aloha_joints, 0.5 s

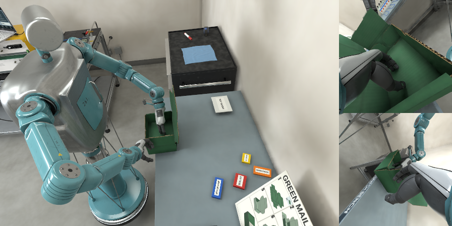R joints 90 59 -132 117 -14 -3 43, 385 -177 111, 48 13 -87, -6 99 12, 52, tips 15 14 125, 21 79 126, 4 82 125. L joints 41 25 -63 80 70 -52 -50, 433 58 17, 7 0 -100, -9 100 -1, 44, tips 15 -15 124, 21 -72 125, 4 -76 125. Torso joints 435. Base. Camera 542 -791 988, -5 71 -70, 100 -3 -9
[0.711, 0.441, -1.091, 1.392, 1.225, -0.909, -0.873, 0.45, 0.015, -0.015, 0.124, 0.021, -0.072, 0.125, 0.004, -0.076, 0.125, 1.568, 1.037, -2.312, 2.039, -0.247, -0.045, 0.745, 0.54, 0.015, 0.014, 0.125, 0.021, 0.079, 0.126, 0.004, 0.082, 0.125, 0.435, 0.000, 0.000, 0.000]

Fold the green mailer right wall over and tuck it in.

[0.696, 0.432, -1.097, 1.352, 1.234, -0.892, -0.913, 0.42, 0.015, -0.020, 0.124, 0.021, -0.075, 0.125, 0.004, -0.076, 0.125, 1.896, 0.597, -2.554, 1.705, -0.226, 0.402, 1.379, 0.34, 0.015, 0.024, 0.124, 0.021, 0.068, 0.125, 0.004, 0.072, 0.125, 0.434, 0.000, 0.000, 0.000]
